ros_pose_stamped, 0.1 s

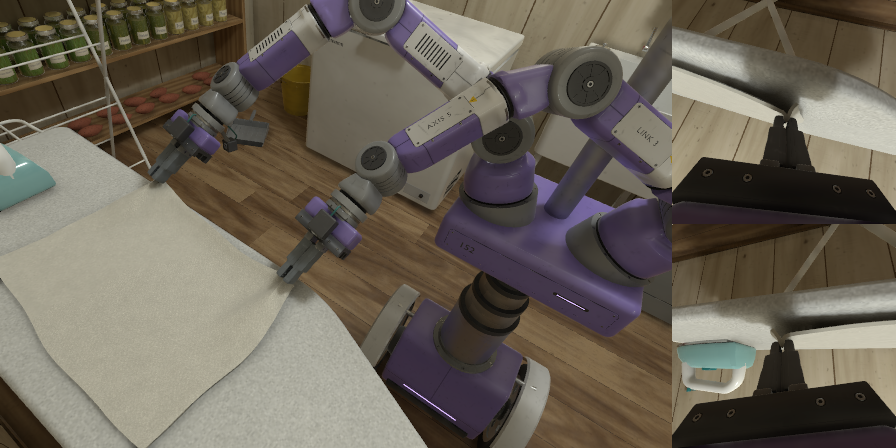R 450 -673 931, 77 -20 -60, 12 98 -16, 4. L 476 -327 930, 77 -20 -60, 13 98 -15, 4. Camera 780 -94 1435, -62 -33 -71, -57 82 11
right_pose: {position: {x: 0.4504, y: -0.6735, z: 0.9312}, orientation: {x: 0.020, y: 0.895, z: -0.100, w: 0.434}}
right_gripper: {position: 0.0042}
left_pose: {position: {x: 0.4762, y: -0.3274, z: 0.9304}, orientation: {x: 0.025, y: 0.895, z: -0.097, w: 0.435}}
left_gripper: {position: 0.0045}

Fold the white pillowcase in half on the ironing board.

right_pose: {position: {x: 0.4471, y: -0.6672, z: 0.9539}, orientation: {x: 0.015, y: 0.911, z: -0.159, w: 0.380}}
right_gripper: {position: 0.0060}
left_pose: {position: {x: 0.4709, y: -0.3205, z: 0.9541}, orientation: {x: 0.016, y: 0.911, z: -0.155, w: 0.381}}
left_gripper: {position: 0.0069}
